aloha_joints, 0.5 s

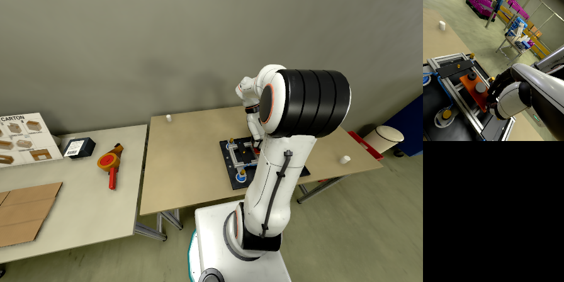R joints 14 13 110 -55 107 117, 415 -185 140, 1 -1 -100, -93 -37 0, 24, tips 21 44 177, 34 88 178, 9 90 178, -14 57 93, -30 55 85. Torso joints 514. Base. Camera 15 142 725, 62 -12 -78, -19 -98 0
[0.238, 0.224, 1.920, -0.958, 1.870, 2.042, 0.18, 0.021, 0.044, 0.177, 0.034, 0.088, 0.178, 0.009, 0.090, 0.178, -0.014, 0.057, 0.093, -0.030, 0.055, 0.085, 0.514, 0.000, 0.000, 0.000]

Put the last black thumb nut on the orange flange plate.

[0.463, 0.359, 1.738, -0.653, 2.084, 2.524, 0.05, 0.022, 0.056, 0.174, 0.033, 0.082, 0.176, 0.009, 0.083, 0.176, -0.014, 0.058, 0.085, -0.029, 0.057, 0.078, 0.514, 0.000, 0.000, 0.000]
